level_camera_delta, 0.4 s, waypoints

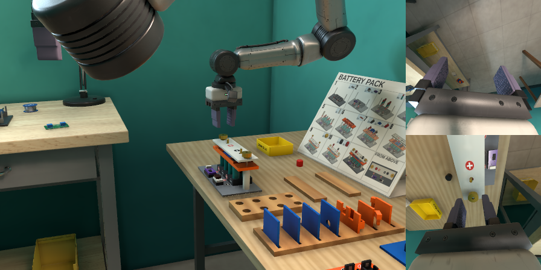R 57 288 1190, 0 100 1, -93 0 -36, 35. L -229 45 714, 0 100 0, -23 0 -97, 94. Base. Camera 439, 0 26 96, 100 1 0

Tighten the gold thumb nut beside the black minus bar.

R510489470500420500504 L500500500
